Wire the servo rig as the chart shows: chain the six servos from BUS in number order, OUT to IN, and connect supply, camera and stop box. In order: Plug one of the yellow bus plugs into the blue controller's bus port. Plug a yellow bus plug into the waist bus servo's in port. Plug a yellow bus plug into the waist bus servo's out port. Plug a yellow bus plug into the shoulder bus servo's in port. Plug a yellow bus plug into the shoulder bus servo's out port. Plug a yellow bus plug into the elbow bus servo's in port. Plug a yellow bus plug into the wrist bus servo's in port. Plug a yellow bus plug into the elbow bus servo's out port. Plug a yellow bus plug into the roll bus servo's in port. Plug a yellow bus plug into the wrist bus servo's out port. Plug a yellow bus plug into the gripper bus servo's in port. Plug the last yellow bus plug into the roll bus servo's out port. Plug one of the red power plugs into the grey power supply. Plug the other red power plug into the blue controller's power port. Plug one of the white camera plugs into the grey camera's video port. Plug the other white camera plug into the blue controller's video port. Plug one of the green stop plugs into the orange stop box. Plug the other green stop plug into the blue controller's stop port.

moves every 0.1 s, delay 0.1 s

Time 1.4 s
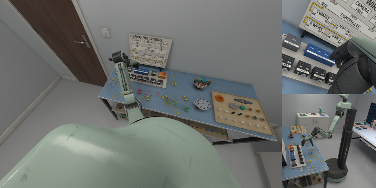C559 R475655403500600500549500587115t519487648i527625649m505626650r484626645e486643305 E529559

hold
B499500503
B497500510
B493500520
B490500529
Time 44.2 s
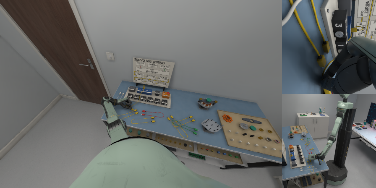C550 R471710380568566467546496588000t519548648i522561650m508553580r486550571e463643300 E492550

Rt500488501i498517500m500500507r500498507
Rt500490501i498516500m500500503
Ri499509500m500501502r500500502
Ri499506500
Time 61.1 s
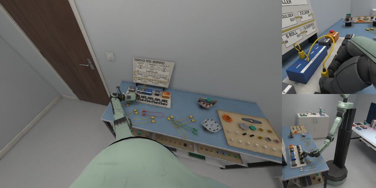C550 R482700414527572564596482481000t526548647i521575651m508555576r486552567e470643305 E492550

R500505500499500501500t498519492i505473490
R500501500500500500500t499506498i501490498
R500499499t500500499i500501500
R499498498t500499500
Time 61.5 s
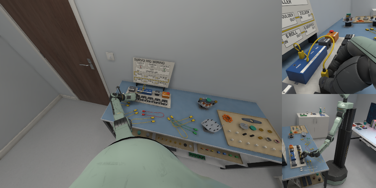C550 R482700414527572564596482480000t527548647i521575651m508555576r486552567e470644304 E492550

R498495496
R497491494t500499500i500500499
R495483489i500501500
R494476485499499499500t500499500i500501500
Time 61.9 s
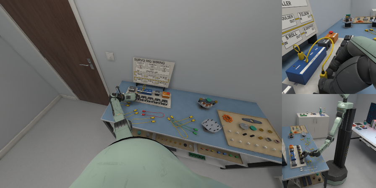C550 R481698412526572564596482481002t526545647i520578651m508555576r486552567e471646301 E492550

R495475481493492492500t498497501i500499500m500498503r500499503
R496478479486484486500t495495501i500497499m500499504r500499506
R496483477483481483500t494494501m500499509r500499506
R497490476482479480500m499501506r500499507
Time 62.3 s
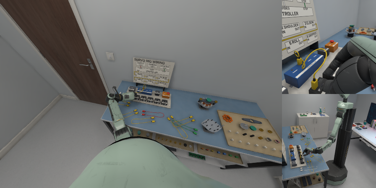C550 R479688404526576559596471496003t525543648i521577651m509553578r486551570e473654291 E492550

R498497475481477479500i500499500m499500504r500499506
R498500475480477479500i500499500m500500503r500498505
R498502476480477479500t499499501m500500503r500499503
R498503477481477480500
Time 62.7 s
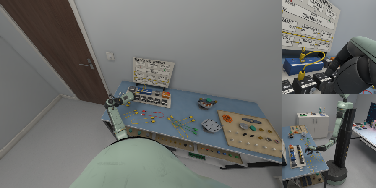C550 R478685392533583545577449538006t520539648i521576650m508553585r486549578e479661276 E492550

R498503478481477480500m500500503
R497503478480477480500
R497504477480477480500
R498504477481478481500
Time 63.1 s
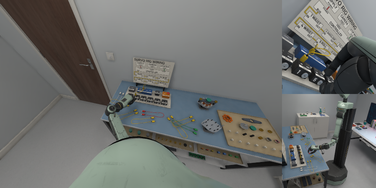C550 R477686382545583533540448575007t520538649i521575650m508553589r486548580e485666263 E492550

R498504476481478481500
R498506474480478480500
R499508472480477480500
R500511474482479482500
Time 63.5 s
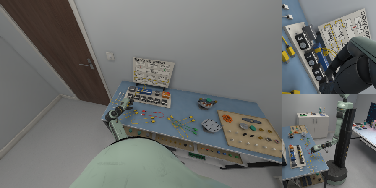C550 R477688370559576527497469595007t520538649i521575650m508553589r486548580e491668253 E492550

R503516480485483485500
R505516488489488490500
R503509495494495496500
hold
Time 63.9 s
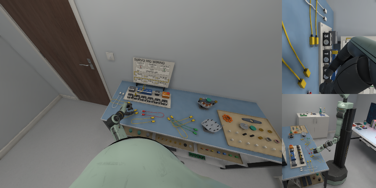C550 R478694362569567528467495594007t520538649i521575650m508553589r486548580e496669245 E492550

R500500500500500500500
hold
hold
R499510500500501500500t500498500i500501500
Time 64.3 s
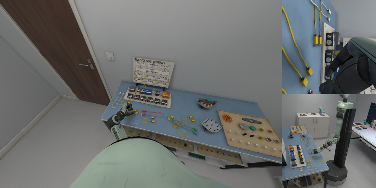C550 R479694361569567528466496594007t520538649i521575650m508553589r486548580e496669245 E492550

R499522501
R498527501500501500500
R499528500
R499525499
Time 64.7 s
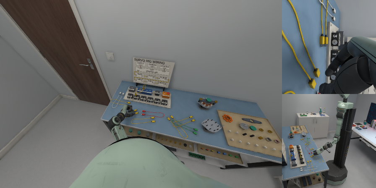C550 R478702361569567526467497594009t520536649i521576650m508553589r486548580e496669245 E492550

R501520499
R507511503
R513503506
R515501506500501501500
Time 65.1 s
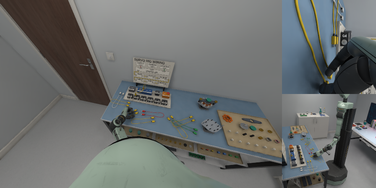C550 R479711362569567526467496594009t520536649i521576650m508553589r486548580e496669245 E492550

R514500505
R509500503
hold
hold
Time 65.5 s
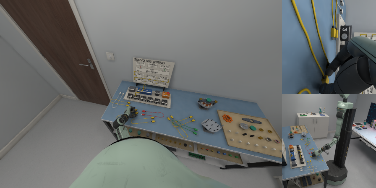C550 R485711364569568526468496595009t519536649i521576650m508553589r486548580e496669244 E492550

hold
Rt500505500i500496500
Rt500506500i500495500
Rt500506500i500494500
hold
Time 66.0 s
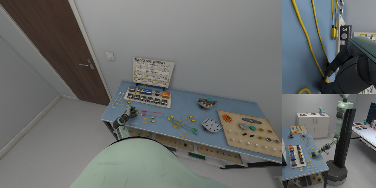C550 R485711364569567526468496595005t519539649i521573650m508553589r486548580e496669244 E492550

Rt501508497i501492497m500499499r500500499
Rt502515495i503485495m500500496r500500496
Rt503521492i504480492
Rm500500496r500500496
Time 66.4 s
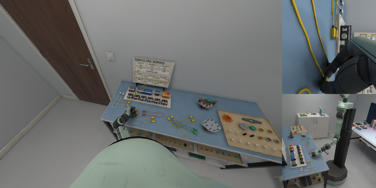C550 R485711364569567526468496595002t519541649i521571650m508553588r486549578e496669244 E492550

Rt502520493i503480492m500500496r500500497
Rm500500496r500500497
Rm500500496r500501497
hold
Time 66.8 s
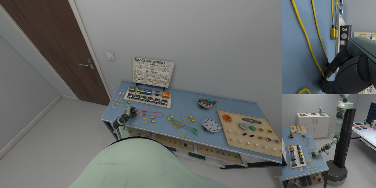C550 R485711364569567526468496595001t519542648i522571650m508553582r486549574e496669244 E492550

Rt503520493m500500496r500501497
R500493502502502501500
R501480505504505504500m500500497r500501497
R502472510508512511500m500501498
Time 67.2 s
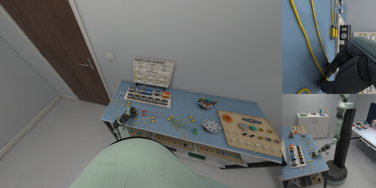C550 R485710364569568526469495595001t519542648i522571650m508553578r486550570e496669244 E492550

R503474516514521518500
R504479520518526521500r500501499
R504485520519527521500
R504488519518527522500
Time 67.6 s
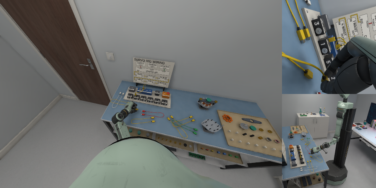C550 R485699370558579522501472596001t519542648i522571650m508554576r486551568e493668251 E492550

R504489518518527522500
R504490518519527522500
R503492517520528523500
R504492517520529523500
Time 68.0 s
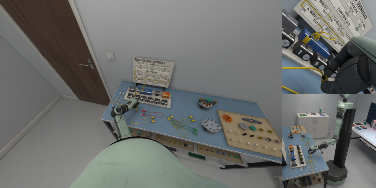C550 R486695379538589526551456574001t519542648i522571650m508554576r486551568e489667261 E492550

R504492518520529523500
R504492518520529524500t505520494
R504493518520529524500
R503494519519529524500
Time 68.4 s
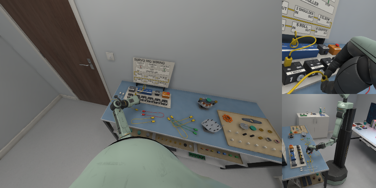C550 R488691387520589542589466529001t519542648i522571650m508554576r486551568e484664272 E492550

R503495522519529524500
R504497525520528524500
R504502524516523519500
R504509521510515512500
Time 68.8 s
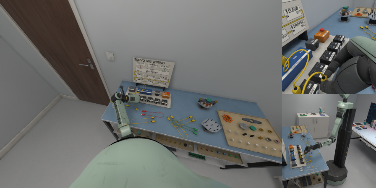C550 R488689396512580559599496486001t520542649i522571650m508554576r486551568e481658285 E492550

R502510514505507506500
R501505506
R500500501500500501500
hold
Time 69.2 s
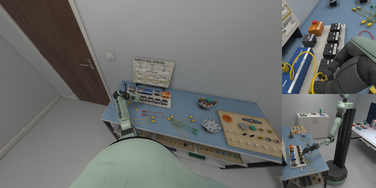C550 R490692404512573567593515468001t520542649i522571650m508554576r486551568e480654292 E492550

R500500499
hold
R502501504500498503500
R505501510501495507500
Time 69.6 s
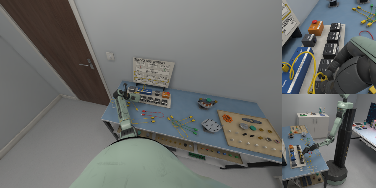C550 R490692404511573567593515468001t520542649i522571650m508554576r486551568e480654292 E492550

R508502513502494509500t504520493i503481493
R508504513502495508500
R505505509502497506500
R501505504
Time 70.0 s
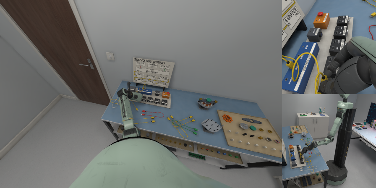C550 R492694410498573569593526475001t520542649i523571650m508554576r486551568e484655292 E492550

R500504500
R502501499
R504500499
R504500500
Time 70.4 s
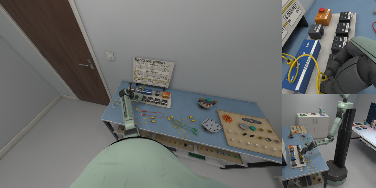C550 R493695411496572569593529476001t520542649i523571650m508554576r486551568e485655292 E492550

R501501500499499498500
R498502500498500493500
R495503501498500490500
R493504502498500490500
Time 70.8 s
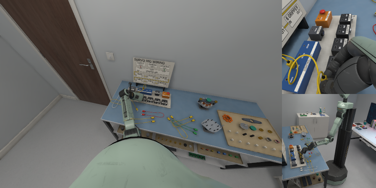C550 R493695411498573568594524476001t521542649i523571650m508554576r486551568e484655293 E492550

R495504501498500493500
R497503501t502518493i502481493
R498503501499500499500
hold
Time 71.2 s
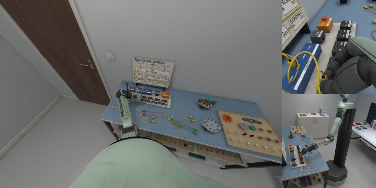C550 R491696411506574567596514476001t521542649i523571650m508554576r486551568e482653295 E492550

hold
hold
hold
R498506501499500498500t503527490i504473489
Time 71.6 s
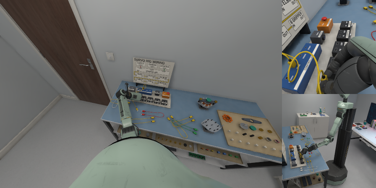C550 R491696411507574567596513476001t521542648i522571650m508554576r486551568e481653295 E492550

R496509501498500496500t504531488i505469486
R495512501t503531487
R495514502
R495514502t502531487
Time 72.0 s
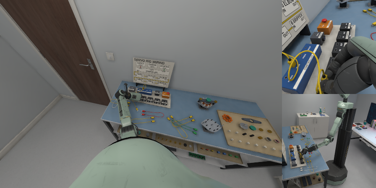C550 R491697412510574566596509475000t522543648i521571650m508554576r486551568e480652297 E492550

R495512502
hold
R496512502
hold
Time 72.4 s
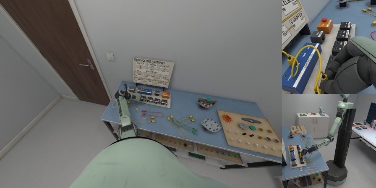C550 R490698412510574566596509475001t521543648i522571650m508554576r486551568e479652298 E492550

hold
hold
R499506500499500500500t501516494i503483494
R501501499500500500500t499500500i500499500
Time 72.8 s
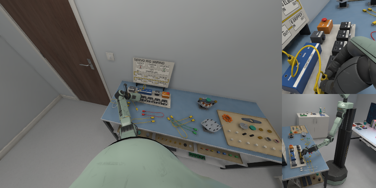C550 R490698412510574566596509475001t521543648i522571650m508554576r486551568e479652298 E492550

R501500499t500499500i500501500
R500498498
R500496496i500501500
R499492493t500500499
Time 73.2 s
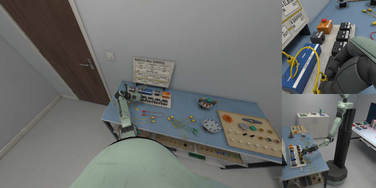C550 R491697410510574566596509475004t521540649i522573650m508554576r486551568e480653295 E492550

R498484489t500499500i499502500
R498477485498499500500t500498500i499501500m500500501r500499501
R498474481491494499500m500498505r500498506
R498473478483488498500t499498500m500499505r500497508
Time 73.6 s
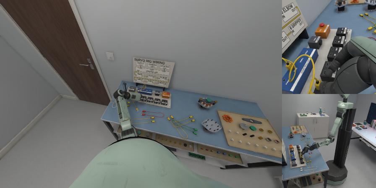C550 R490689405509576564597508477006t521539648i521574650m508554577r486551568e481655291 E492550

R498478477477484497500m500499509r500498508
R498490475474482497500r500499506
R498499473472481497500m500501505
R498505470470480496500m500500503r500500502
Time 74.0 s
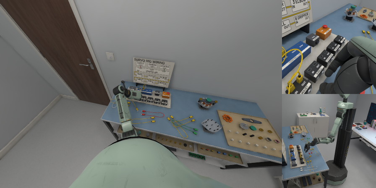C550 R489683392500594535600500500006t520538648i521574650m508552586r486548578e482656290 E492550

R498509470470479496500m499500503
R498515477475483497500r500500501
R498518486483488498500i500501500
R499513494491494499500m500500501
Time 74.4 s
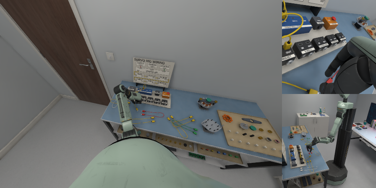C550 R488688380501600497596500528006t520538648i521574650m508552589r486548579e483656290 E492550

R500505498
R500500499499500500500
hold
R500502500t500498501i500501500
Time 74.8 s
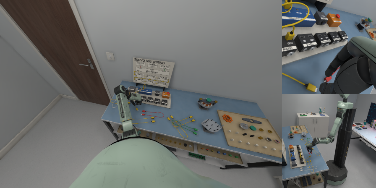C550 R488690378502600491595501531007t520538648i521575650m508552590r486548580e483656290 E492550

R500513500500499500500
R500526500500497500500t500499500
R500534499500496500500
R500535499501497500500
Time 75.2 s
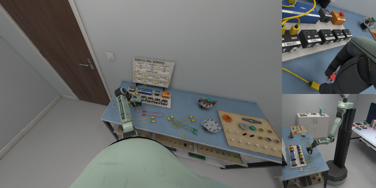C550 R488698378502600490594501534009t520536649i521575650m508552590r486548580e483657289 E492550

R500530499501498500500
R500524499
R500513500
R500504500
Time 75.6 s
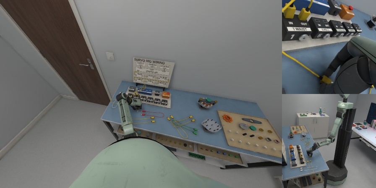C550 R488710378502600491593501536008t520536649i521575650m508552590r486548580e484658286 E492550

hold
Ri500502500
Rt500501500i500499500
Rt499505500i500495500
Rt500505500i500496500
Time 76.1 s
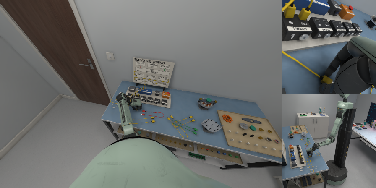C550 R488710378502600492593501536008t520537649i521575650m508552590r486548580e484658286 E492550

Rt500504500i501494500
R499502499i501493500
Ri501496499m500500499r500500499
R499502500499499501500t500502499m500500497r500501498
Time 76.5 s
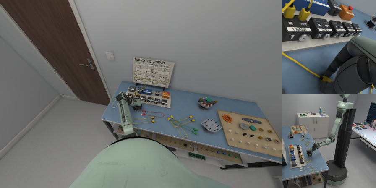C550 R488710378503600492593501536003t519540649i521572651m508552590r486548580e484658286 E492550

R498502501492495497500r500501497
R497501503485491493500m500500497r500501497
R495502504481488489500i500498499m500500498
R495503504479486486500
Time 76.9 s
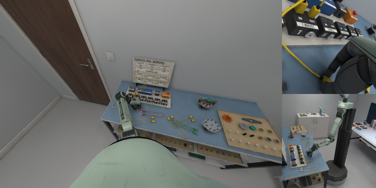C550 R487710378511597478589500545003t519540648i521572650m508553586r486549576e482656290 E492550

R495503503480487486500
R496503502483488487500
R496504502485489488500
R496504501488490489500
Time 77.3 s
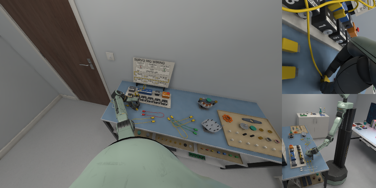C550 R487710378537582456579497562003t519540648i521572650m508553586r486549576e475647302 E492550

R497504501490492490500
R497504501492493492500
R498503501494495495500
R499502500
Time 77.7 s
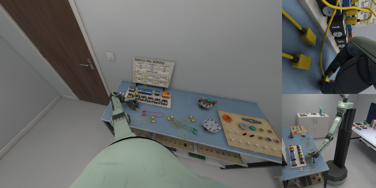C550 R486711379554568450570496571003t519540648i521572650m508553586r486549576e468638310 E492550

hold
R500501500501500500500
Rt501502500m500500499r500500499
Rt502502500
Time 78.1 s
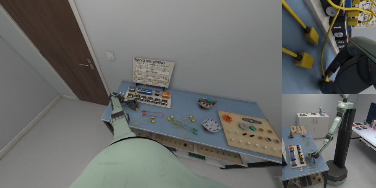C550 R486711379555567450570496572003t519540648i521572650m508553586r486549576e467636311 E492550

Rt502507498i501493498
Rt503514496i502486496m500500497r500500498
Rt503520493i503480493m500500496r500500497
Rr500501497
Rt503519494m500500496r500501497
